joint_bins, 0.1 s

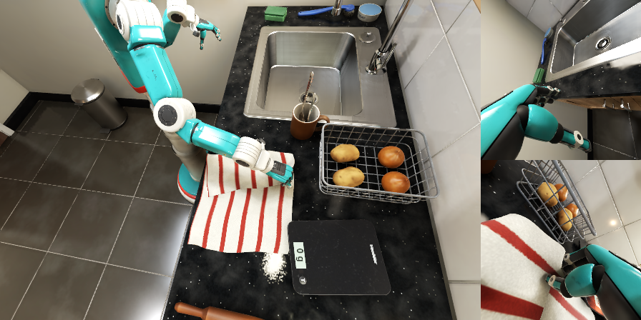R joints -22 44 50 59 56 -35 -13, 148 -569 31, 9 -15 -99, 64 -75 17, 0, tips 10 21 82, 15 30 82, 2 31 83, -8 28 81, -18 47 72. L joints 17 -2 -53 129 -21 -115 42, 253 -25 129, 0 0 -100, -100 0 0, 63, tips 10 8 81, 14 -69 82, 3 -70 83, -8 -70 80, -19 -69 68. Torso joints 449. Camera -58 -731 625, 21 43 -88, 81 -58 -9

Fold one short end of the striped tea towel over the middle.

127 127 129 129 129 129 126 0 128 128 128 128 128 128 128 128 128 128 128 128 128 128 128 128 128 128 128 128 128 128 255 128 128 128 128 128 128 128 128 128 128 128 128 128 128 128 128
